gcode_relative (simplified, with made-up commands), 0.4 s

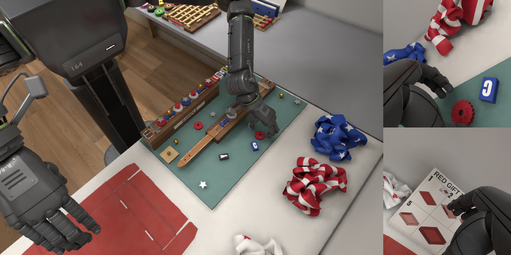R 572 -221 401, 0 0 -100, 100 0 0, 81, tips 13 -10 103, 18 89 104, 3 89 105, -11 90 102, -24 88 86. L 576 278 44, 0 0 -100, -96 -29 0, 43, tips 13 -12 104, 20 -67 105, 5 -67 105, -8 -34 55, -17 -33 50. Base. Camera 772 -135 723, -46 31 -83, 67 74 -9

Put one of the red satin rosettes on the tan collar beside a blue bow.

T2 G91 G1 X0.1 Y-0.3 Z-14.2 A0.0 B0.1 C0.2 S44.0
